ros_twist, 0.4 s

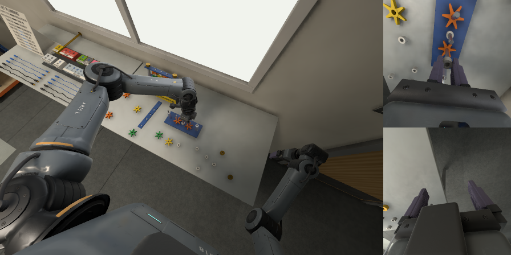R 526 -384 101, 0 0 -100, 0 -100 0, 94. L 495 197 121, 0 0 -100, 100 1 0, 21. Base. Head 28 69. Camera 210 26 849, 32 17 -93, 46 -89 0

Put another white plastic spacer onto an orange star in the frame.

right_twist: {linear: {x: 0.000, y: 0.000, z: 0.000}, angular: {x: 0.00, y: 0.00, z: 0.00}}
right_gripper: {position: 0.094}
left_twist: {linear: {x: -0.001, y: 0.001, z: -0.021}, angular: {x: 0.00, y: 0.00, z: 0.00}}
left_gripper: {position: 0.017}
cmd_vel: {linear: {x: 0.000, y: 0.000}, angular: {z: 0.000}}
head: {pan: 0.00, tilt: 0.00}
